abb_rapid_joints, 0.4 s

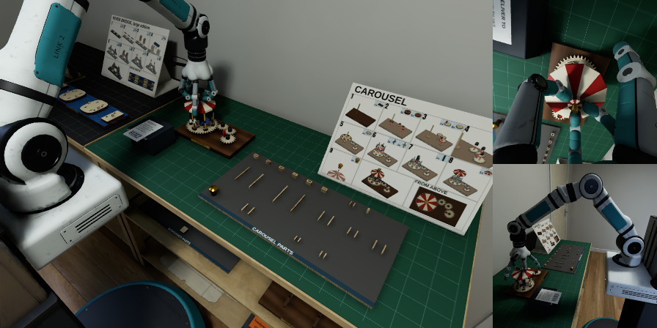R joints -12 36 90 3 55 48, 634 136 137, -2 4 -100, 79 -61 -4, 25, tips 0 -21 133, 91 -29 144, 13 16 133, -11 16 133, -91 -29 144. Torso joints 684. Base. Camera -31 -570 644, 61 45 -65, 60 -80 1
MoveAbsJ [-12.2,35.9,89.6,3.0,55.1,47.9], vmax, fine, tool0;
g_MoveTo 24.7;
Set_thumb [0.0,-20.6,132.6];
Set_index [91.0,-29.5,144.1];
Set_middle [12.8,16.3,133.2];
Set_ring [-11.0,16.4,132.6];
Set_little [-90.5,-29.3,144.0];
Set_torso [683.7];
Set_base [0.0,0.0,0.0];

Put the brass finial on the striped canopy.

MoveAbsJ [-11.7,32.3,90.3,2.8,58.3,45.2], vmax, fine, tool0;
g_MoveTo 33.5;
Set_thumb [0.0,-26.0,132.6];
Set_index [108.6,-35.3,132.9];
Set_middle [15.8,21.8,133.1];
Set_ring [-15.4,21.2,132.7];
Set_little [-110.7,-36.0,131.3];
Set_base [0.0,-0.1,0.0];
